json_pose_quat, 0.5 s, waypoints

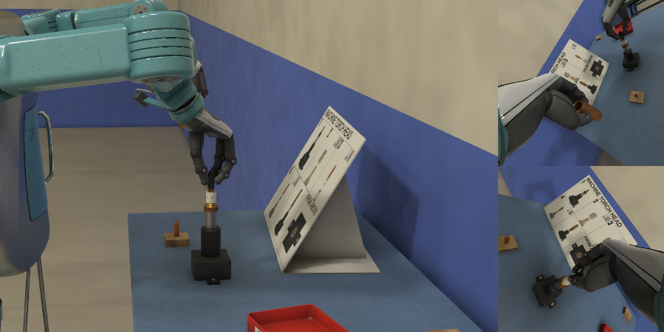R 451 -1 192, 0 0 -100, 89 45 0, 6, tips 15 36 125, 24 57 125, 6 57 125. L 425 335 279, 1 0 -100, -79 61 0, 18, tips 15 -30 124, 24 -63 125, 7 -63 124. Base. Camera 303 -1497 545, 14 97 -22, 99 -14 2
{"right": {"position": [0.451, -0.001, 0.192], "rotation": [0.001, 0.523, 0.852, -0.001], "gripper": 0.006, "thumb": [0.015, 0.036, 0.125], "index": [0.024, 0.057, 0.125], "middle": [0.006, 0.057, 0.125]}, "left": {"position": [0.425, 0.335, 0.279], "rotation": [0.003, -0.441, 0.897, 0.001], "gripper": 0.018, "thumb": [0.015, -0.030, 0.124], "index": [0.024, -0.063, 0.125], "middle": [0.007, -0.063, 0.124]}, "base": [0.000, 0.000, 0.000]}

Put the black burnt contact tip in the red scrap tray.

{"right": {"position": [0.451, -0.002, 0.191], "rotation": [-0.001, 0.228, 0.974, -0.003], "gripper": 0.000, "thumb": [0.016, 0.051, 0.119], "index": [0.022, 0.051, 0.123], "middle": [0.006, 0.051, 0.122]}, "left": {"gripper": 0.003, "thumb": [0.018, -0.056, 0.114], "index": [0.021, -0.049, 0.120], "middle": [0.006, -0.050, 0.117]}}
